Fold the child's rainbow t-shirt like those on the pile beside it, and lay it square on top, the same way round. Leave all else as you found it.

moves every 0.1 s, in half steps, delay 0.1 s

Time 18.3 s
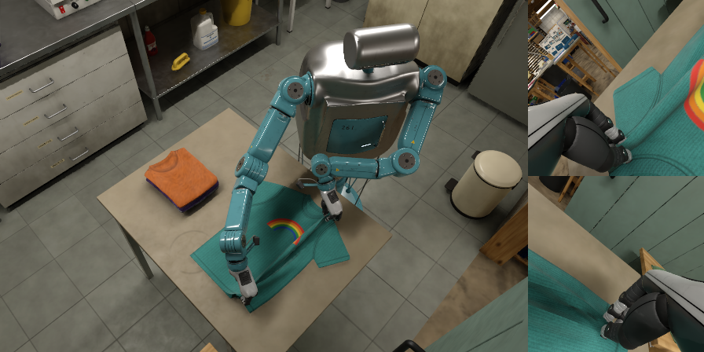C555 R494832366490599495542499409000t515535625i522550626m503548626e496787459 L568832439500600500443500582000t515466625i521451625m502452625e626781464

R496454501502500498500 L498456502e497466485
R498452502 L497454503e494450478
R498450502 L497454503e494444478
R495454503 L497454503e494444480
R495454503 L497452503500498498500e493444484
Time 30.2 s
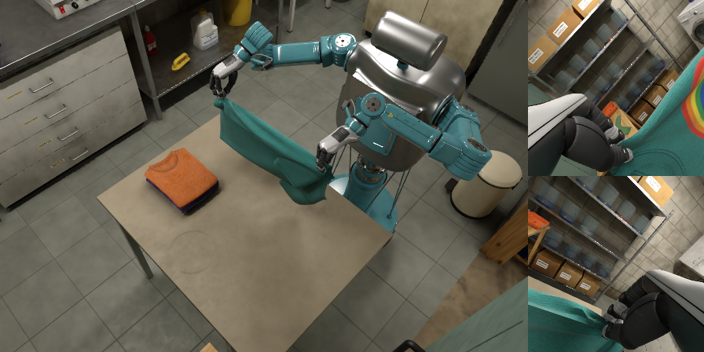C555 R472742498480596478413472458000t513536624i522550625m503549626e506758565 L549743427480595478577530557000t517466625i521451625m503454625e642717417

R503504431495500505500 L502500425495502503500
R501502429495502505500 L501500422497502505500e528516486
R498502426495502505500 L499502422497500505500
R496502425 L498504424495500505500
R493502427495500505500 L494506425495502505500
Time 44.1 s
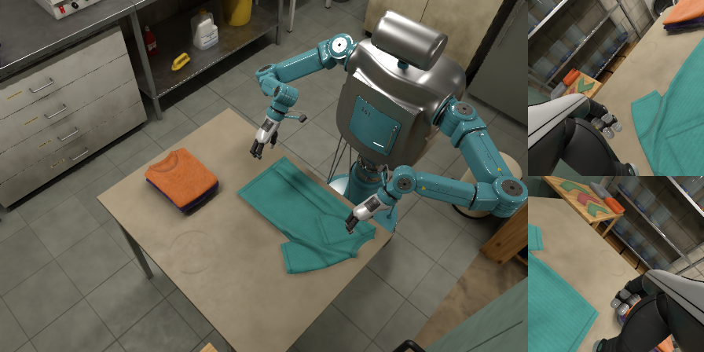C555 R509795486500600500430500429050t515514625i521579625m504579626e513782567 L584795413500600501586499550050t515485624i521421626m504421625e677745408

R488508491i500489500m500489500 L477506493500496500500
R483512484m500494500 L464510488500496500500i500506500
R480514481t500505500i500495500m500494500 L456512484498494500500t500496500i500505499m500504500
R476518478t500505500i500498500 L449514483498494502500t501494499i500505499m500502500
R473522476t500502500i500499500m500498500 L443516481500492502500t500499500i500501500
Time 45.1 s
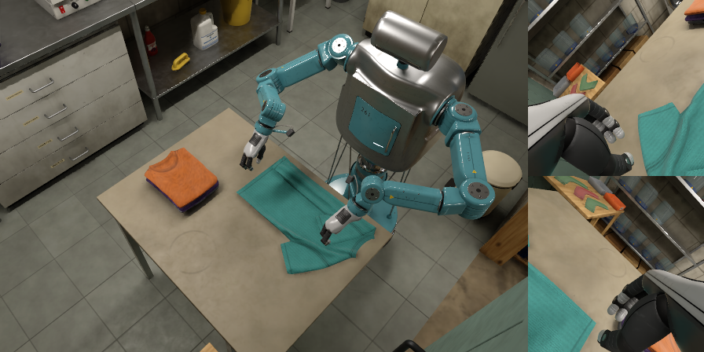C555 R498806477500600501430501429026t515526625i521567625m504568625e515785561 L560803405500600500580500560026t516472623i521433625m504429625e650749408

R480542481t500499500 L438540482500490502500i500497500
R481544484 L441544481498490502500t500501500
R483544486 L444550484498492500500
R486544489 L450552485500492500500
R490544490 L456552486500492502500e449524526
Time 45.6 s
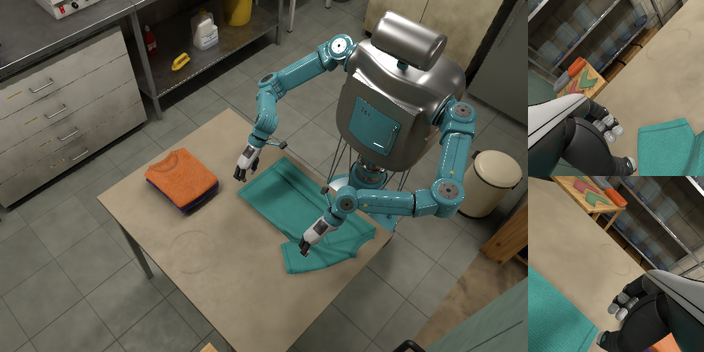C555 R493817472500600501430500429028t515525625i521568625m504569625e517788560 L544815400501600500575499566034t515478624i521429625m504429625e634756413

R492544490 L464550488498492502500
R491540494 L470548489498494502500
R495536497 L477548493500494502500
R497532497 L481542494500494502500
R497522497 L489530495
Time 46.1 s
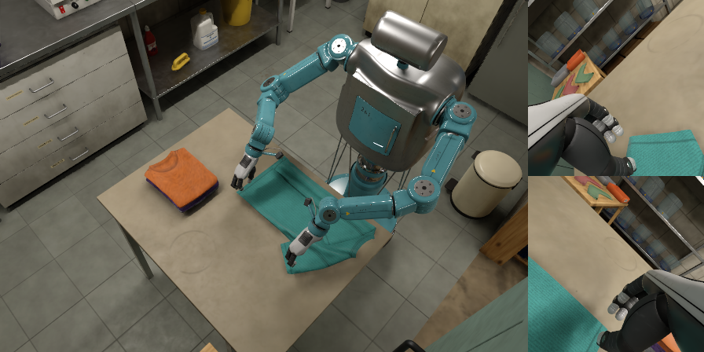C555 R491828470500600501430500429028t515525625i521568625m504569625e520791559 L536827398500600500571500571034t515478624i521429625m504429625e624763420

hold
L500502500498500500500
L500500500
hold
R500502500
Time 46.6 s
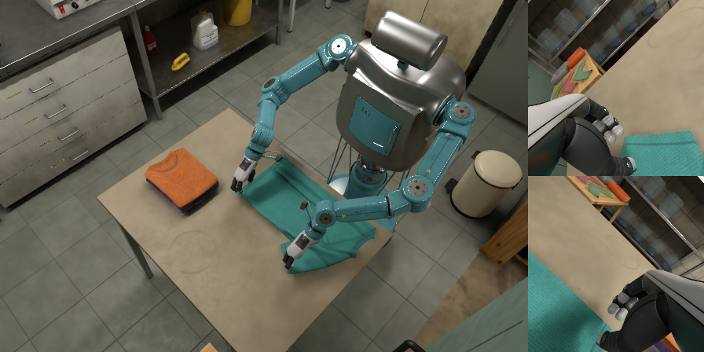C555 R491830470500600500430500429028t515525625i521568625m504569625e520791559 L535830397500600499570500571034t515478624i521429625m504429625e623764421

R500510502 L500508500
R500520502 L498518498
R497526503 L498524498
R497528503 L498528500
R497528503 L498526498502500500500
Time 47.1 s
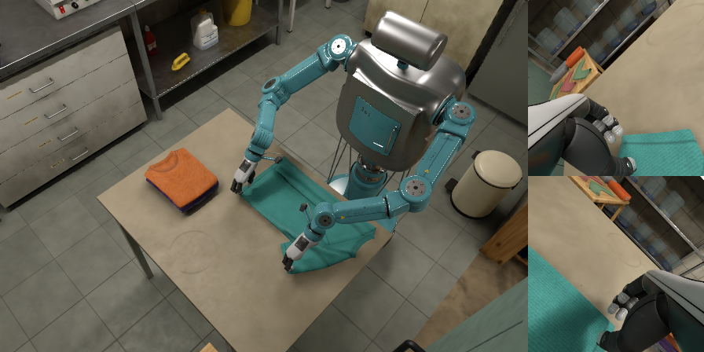C555 R490834471500600500430500429028t515525625i521568625m504569625e521793560 L534834397500600499570500571034t515478624i521429625m504429625e622766423

R498524502 L498520498
R498514502 L500512500
R500506500
L500500500
hold
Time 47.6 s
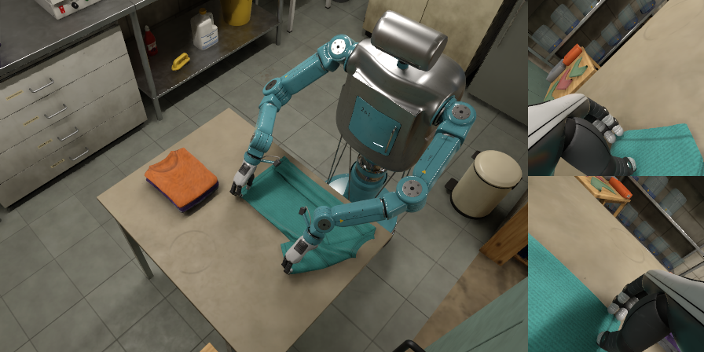C555 R490838471500600500430500429028t515525625i521568625m504569625e522794560 L534838397500600500570500571034t515478624i521429625m504429625e621768424

hold
R500500500 L500502500
R500502500 L500504500
R500506500 L500506500
R500508500 L500508500
R500508500 L500508500
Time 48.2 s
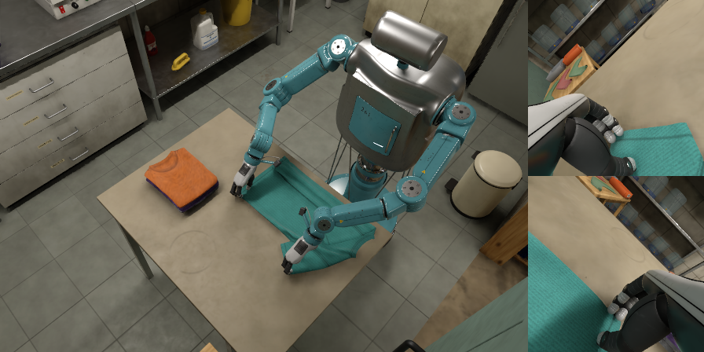C555 R490839471500600500430500429028t515525625i521568625m504568625e522794560 L534839397500600500570500571034t515478624i521429625m504429625e621769424

R500508500 L500506500
R500508500 L500508500
R500508500 L500508500
L500508500
R500510500 L500510500
hold
R500508500 Li500499501
L502508500
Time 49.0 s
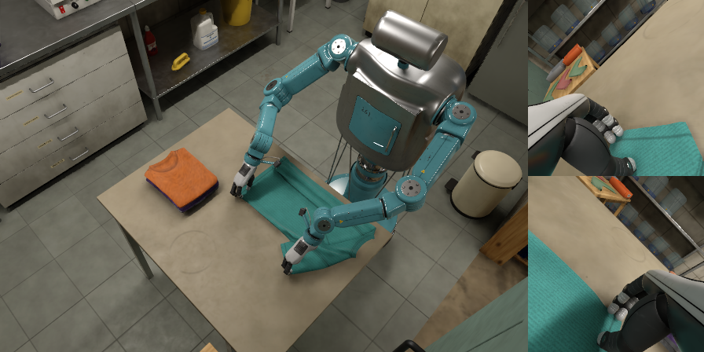C555 R490839471500600500430500429028t515525624i521568625m504568625e522794560 L534839396499600500570500571034t515478624i521429625m504429625e620769424

Lm500499500
hold
Rt501500499
hold
Rt501504500i500498500m500498500 Lt500497500i500503500m500502500
Rt500503500i500495500m500496500 Lt500495500i500506500m500504500
R500508500 Lm500504500
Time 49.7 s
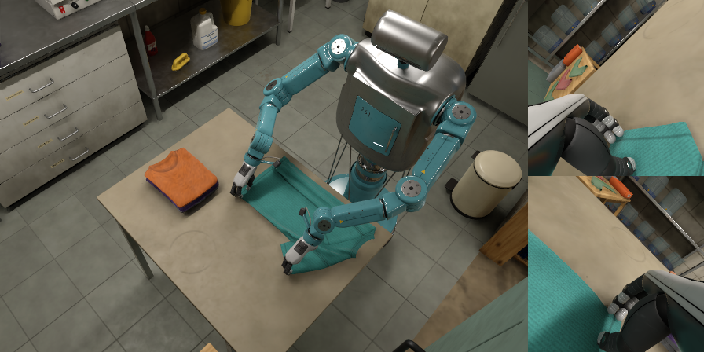C555 R490839471500600500430500429025t515526624i521566625m504567625e522795560 L534839396499600500570501571030t515476624i521431626m504430625e621769424

Rt500504500i500495500m500496500 Lt500495500i500507500m500504500
Ri500495500m500496500 Lt500495500i500507500m500504501
Ri500495500m500496500 L502510500t500495500i500507500m500504501
Rt500504500i500495500m500496500 Lt500495500i500507499m500505500
Rt500505500i500495500m500496500 Lt500495500i500507500m500506500
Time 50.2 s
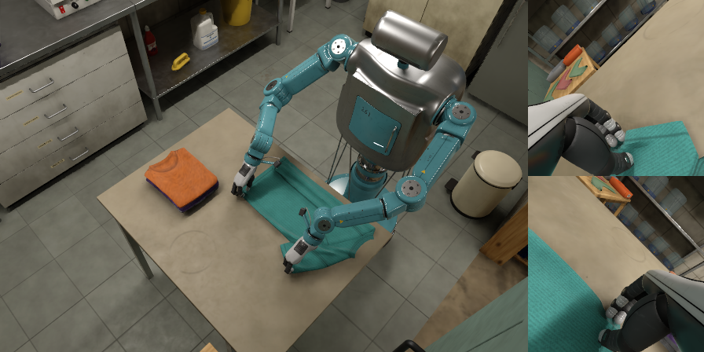C555 R490839471500600500430500429016t515529624i521559626m504561625e522795560 L534839396499600500570501571016t515470625i521440626m504437626e621769424

Ri500494500m500496500 Lt500495500i500507500m500506500
Rt501505500i500494500m500496501 Lt500494500i500506500m500505500
Rt501506500i500494500m500496501 L502510500t500494500i500508499m500506500
Ri500493499m500495500 Lt500493499i500507498m500506499
Rt500506500m500494500 Lt500493499i500506498m500506499
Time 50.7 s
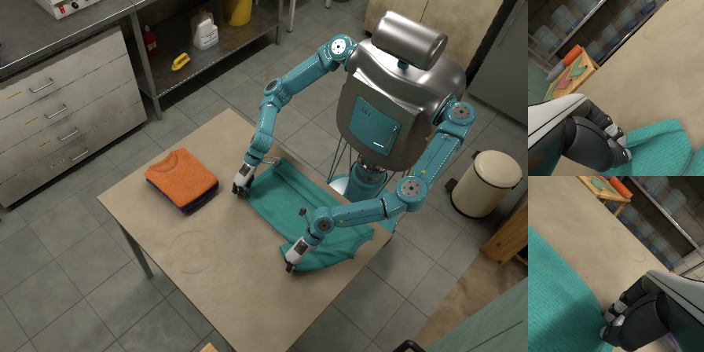C555 R490839471500600500430500429003t515534625i521551626m504554626e522795560 L534839397499600500570500571001t515464625i521449626m504446625e621769424

Rt500507500m500494500 Lt500496499m500505500
Rt500502499m500494499 Lt501498499i500501500m500504500
R500510502500500500500t501510497i500495498m500497498 Lm500505500
R500508502t502522492i499487494m501493496 Lt502485496i499507497m500502498
Rt504533486i498481490m501491494 Lt503474490i498514493m501505496
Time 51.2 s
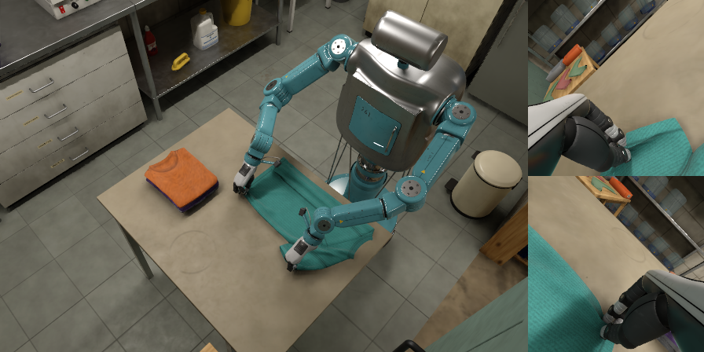C555 R490839471500600500430500429000t515535625i522548625m504549625e522795560 L534839397499600500570500571000t515464625i521450626m504451625e621769424

R498508500t504535484i496479489m501489494 Lt505465484i497520489m501508494
Ri495481490 Li498522489
Ri496479489 Lt505467484
hold
hold
R500502502 L502494500
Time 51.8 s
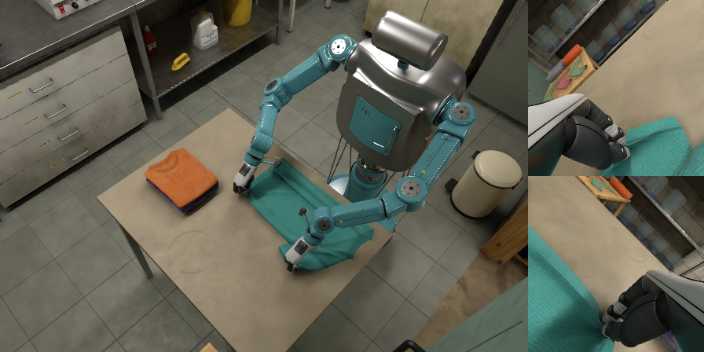C555 R490839471500600500430500429000t514537625i522548625m504549625e522795560 L534839397499600500570500571000t515462625i521449626m504451624e621769424

R500496502 L503478503500500498500
R501486504 L505460507
R505478505 L508450510
R507476506 L515448516
R507476506 L522448521
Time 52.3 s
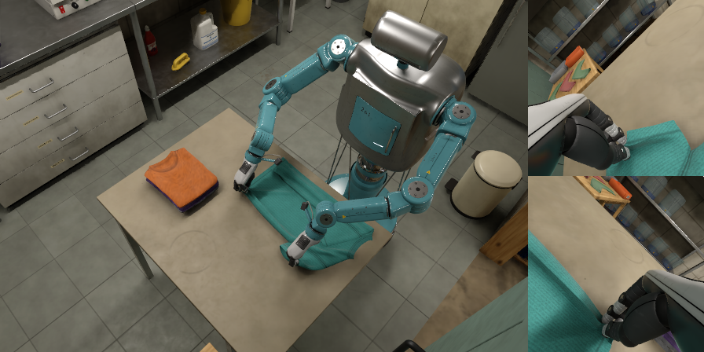C555 R491835472500600500430500429000t514537625i522548625m504549625e521794561 L536829399500600500570500571000t515462625i522449626m504451624e625764420

R508478510 L529450529
R512478511500500502500 L534452534498500500500e536468475
R514482513497500503500 L539456539496500501500
R515482516492500507500 L540462543495500505500
R517486518490500510500 L543470548494500507500
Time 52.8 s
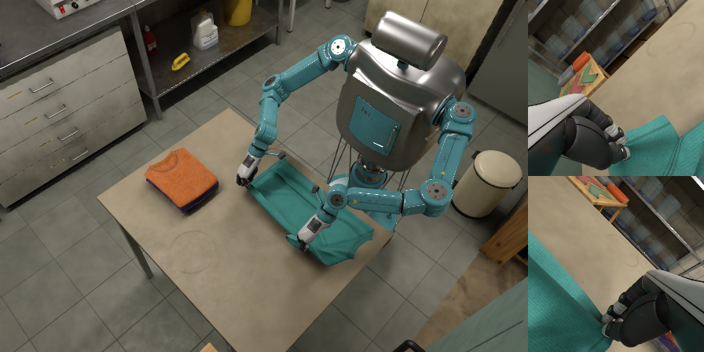C555 R494830475497600497430496429000t514537625i522548625m504549625e521794566 L545817408498600497570504571000t515461625i522449626m504451624e635758413

R518488520489500512500 L546476551492500508500
R519494518490500510500 L548482551492500508500
R519496518488500510500 L549490549492500507500e531498490
R517498516490500510500 L546496545492500507500e524498493
R513500515490500510500 L539498539492500507500
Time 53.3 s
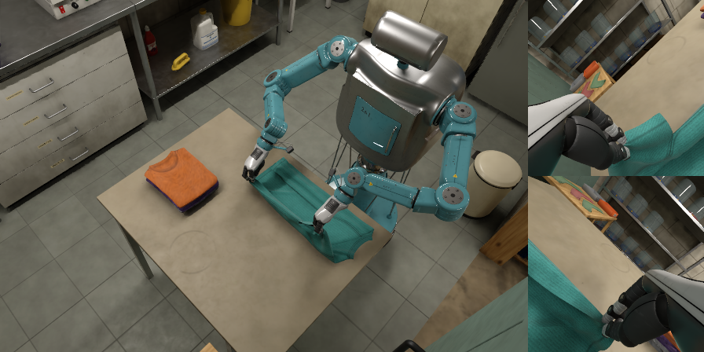C555 R498828479487598487431482430000t514537625i522548625m504549625e523796575 L557813420490599489569515571000t515461625i522449626m504451624e644757410

R508502508 L524500524
hold
L500502500
hold
hold
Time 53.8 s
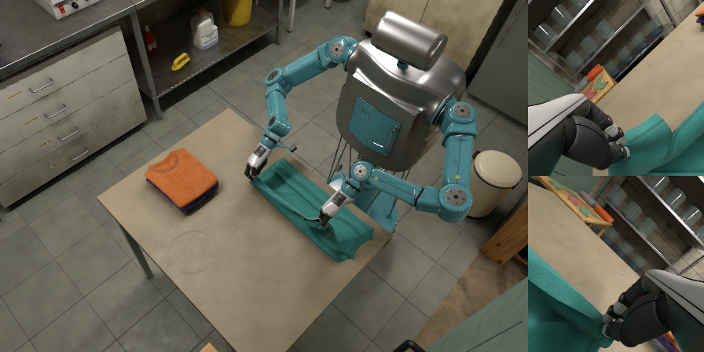C555 R499828480485598484431478431000t514537625i522548625m504549625e524797578 L560813423488599488569517570000t515461625i522448626m504451624e646758409

hold
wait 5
R506496510495500505500 L519502518495502505500
R511494517490500510500 L537504535492502508500
R514496519489500512500 L546510543490500508500
R513504517489500512500 L542516542490500508500e508520502
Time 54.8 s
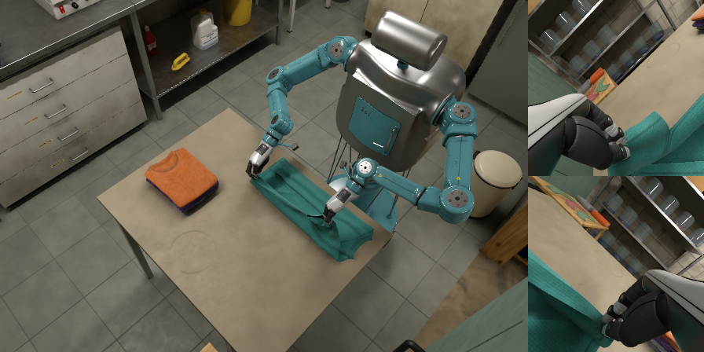C555 R501827483479596479433470432000t514537625i522548625m504549625e526798582 L566813429484597483569524569000t515461625i522448626m504451624e649761409

R512510513487500512500 L539524539490500508500e505524503
R512510513487500514500 L535528536492500510500e503532507
R512510513487500514500 L532532533492500510500e500536508
R512514511487500512500 L527534528490500508500
R510514508490500510500e520508521 L524534524490500508500
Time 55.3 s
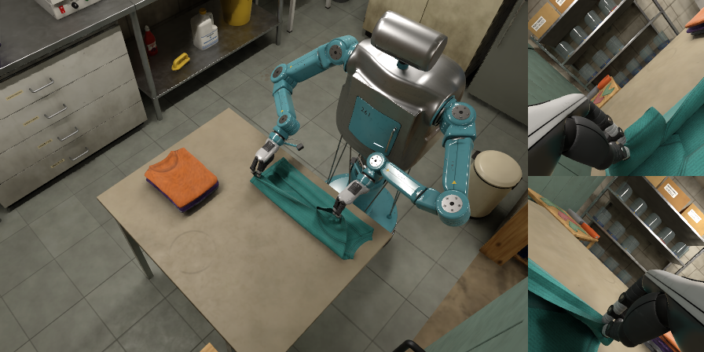C555 R504829485469590468437455436000t514537625i522548625m504549625e531801590 L575821438475594475566535566000t515461625i522448626m504451624e649769411

R508514508490500510500e519508516 L522534523492500508500
R507514508490500510500e521510517 L519536518492500508500
R507514506490500510500e523514515 L514536513492500507500
R505512505490500510500 L508534508492500507500
R505514505492500510500 L507532506492500507500
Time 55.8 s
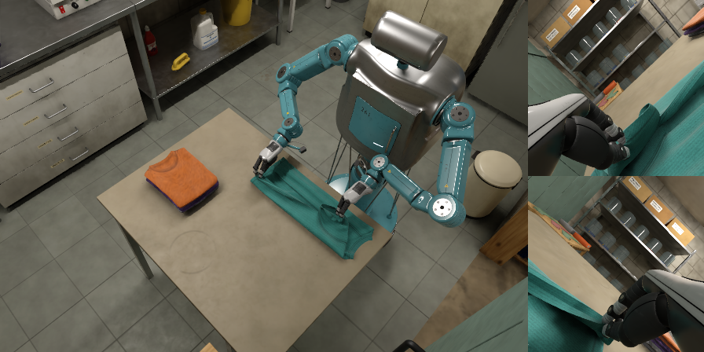C555 R505833487461583460442444441000t514537625i522548625m504549625e537804594 L579830442468589468563545563000t515461625i522448626m504451624e649777414

R503512503492500508500 L505532503492500507500
R502510500492500507500 L502528502494500507500
R500506500495500505500 L500516502
hold
hold
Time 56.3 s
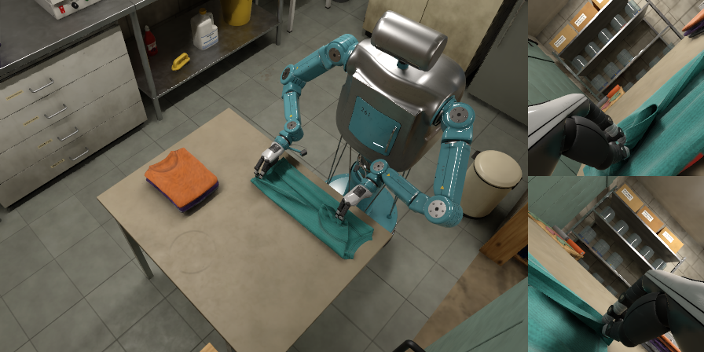C555 R506834487456579456445438444000t513537625i522548625m504549625e541806595 L579835442465587465561550561000t515461625i522448626m504451624e649782416

R500502500
L500500498498500500500
hold
hold
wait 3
R502498502503500497500t505532485i497481490m501491494 L502500502502500498500t504470486i497521490m501507496
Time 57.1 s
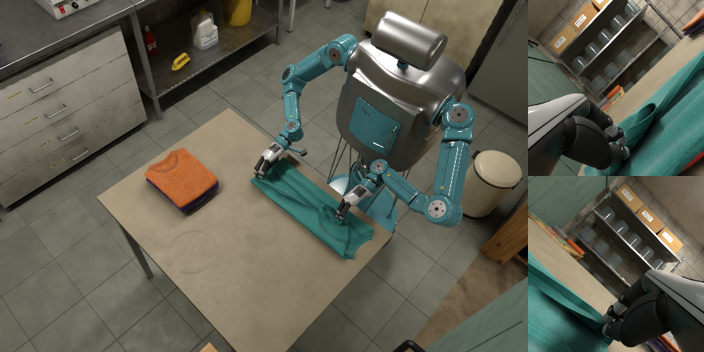C555 R506835487456579456445438444000t513537625i522548625m504549625e541806595 L579835442465586464561550561000t515461625i522448626m504451624e649782416

R502498502506500493500t504519492i498493496m500500498 L503498503505500495500t502482492i498510495m500499499
R503498503508502492500t502499498i500512501m500512500 L503496503508500493500t501502498i499493499m500488500
R503498505510500492500t502487500i500520501m500518501 L503496505508500493500t500514500i499484500m500485501
R503498505510500490500t502484500i500519500m500515500 L503498505508500493500t501517501i500482500m500485501e497488495
R503498505510500490500t501487501i500514500m500511500 L503496505508500492500m500488501
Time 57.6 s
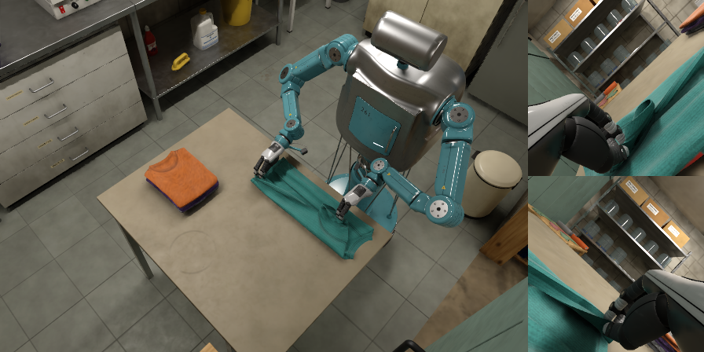C555 R506834488461584461441445440015t515532624i521561626m504563625e538804595 L580834443469590469563544563014t515467624i521438625m504439625e649780415

R505498505510500490500t500495500i500505500m500505500 L503496505508500492500t500506500i500495499m500494500
R505498505510500490500 L503496503508500492500t500501500i501500500
R503498503508500490500 L502496502506500493500i500501500
R502498502508500493500 L502496502505498495500
R502498502505500497500
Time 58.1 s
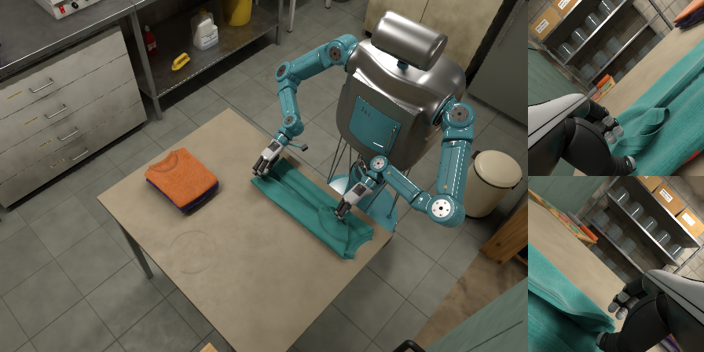C555 R508834489469590469436456436031t515524624i521570626m504570625e534802594 L581834444475593474566536566031t515476624i521430625m504431625e649778415

hold
hold
hold
R498498498508500490500t500494500i500506500m500506500 L501498496508500492500t500505500i500495500m500494501
R497496495519500480500t500491500i500510500m500510500 L500496492518502483500t500510500i500490500m500490501
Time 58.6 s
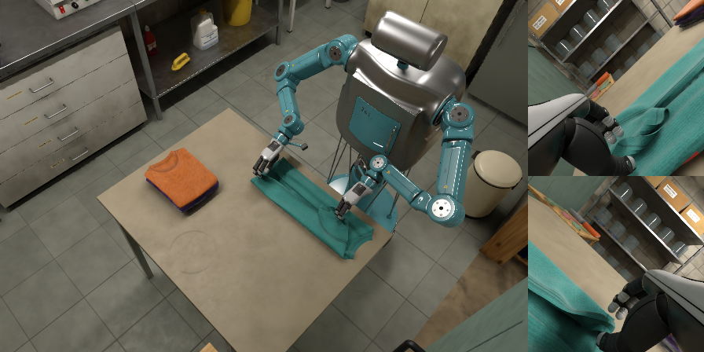C555 R508834490472592472435461435033t515523624i521571626m504571625e533801593 L582833444478595477567532568032t515477625i521429625m504430625e650777414

R490492490524500475500 L493494486523502478500t500509500m500491500
R485492484526500475500 L488492481524500476500
R481492482526500475500i500501500m500501500 L482492478524500476500e497460487
R483496482526500475500 L482494480525500477500e494462489
R485500484526500475500 L483498482525500477500e493470492
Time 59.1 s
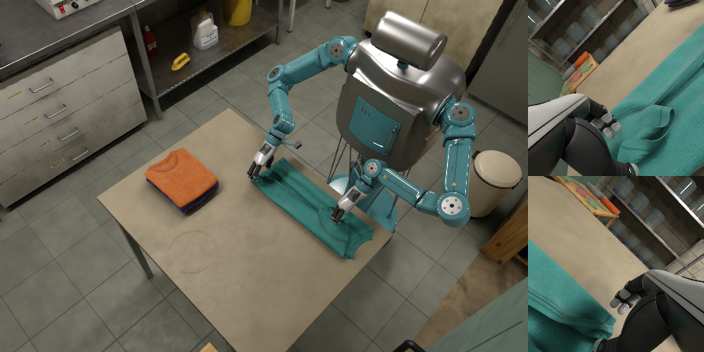C555 R505833487494600494429492430049t515515624i521579626m504579625e524797580 L579832440499600498571502571050t515486625i521420625m504421625e651768411

R490502488526500475500 L488500489523500478500e491478496
R495502493524500476500 L493504494521500480500
R500504500521500478500 L498506500518500483500
R507504508516500485500 L506506510513500488500
R512504513510500492500 L515504518
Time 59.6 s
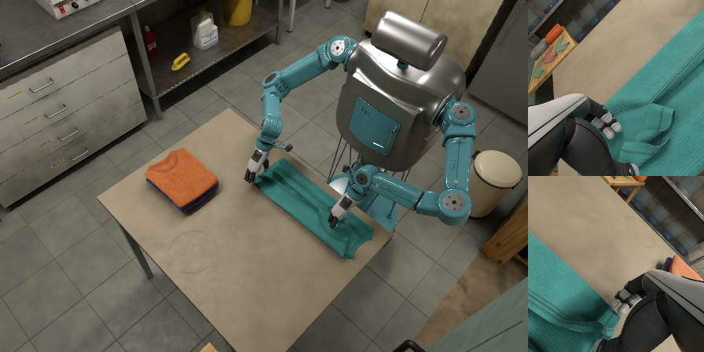C555 R505833487514598514431520431049t515515624i521579626m504579625e521794569 L579833440515598515569479569050t515486625i521420625m504421625e649765410

R516504520 L522504521502500498500
R522504523 L524504524
R524504524e500498527 L524502524
R524504524500500498500 L524500522
R524504524 L524498522
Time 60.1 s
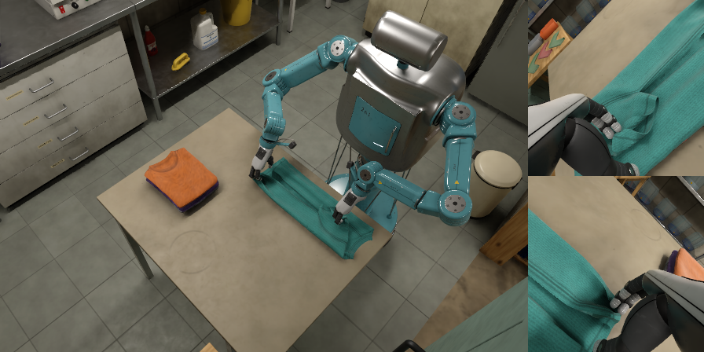C555 R511834492516597516431522431049t515515624i521579626m504579625e521794574 L585833446516597516569477569050t515486625i521420625m504421625e651766410

R524502524 L524500522
R522500523 L522500521
R524502524 L522498523e498500500
R523498525 L520496523e496498499
R522492523 L518492520
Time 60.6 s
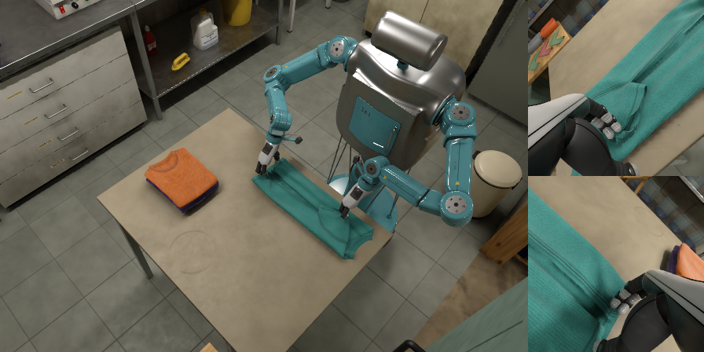C555 R517835499516597516431523431049t515515624i521579626m504579625e522795580 L590833452516597516569478569050t515486625i521420625m504421625e652767410

R517482518 L515486518
R514476513 L512480513
R507482506 L505484507
L502494502
hold
